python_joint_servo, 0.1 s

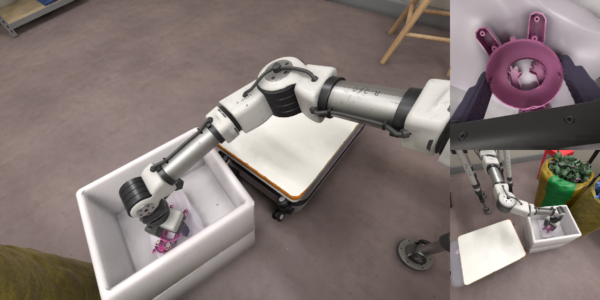R joints 8 75 -105 82 77 -74 143, 700 307 244, 1 -1 -100, -92 -40 0, 80. Torso joints 197. Camera 405 296 897, 45 -35 -82, -73 -68 -11
arm.servo_j([0.148, 1.318, -1.838, 1.424, 1.341, -1.284, 2.502])
arm.gripper.move(0.080)
torso.move(0.197)

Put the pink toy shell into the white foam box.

arm.gripper.move(0.100)
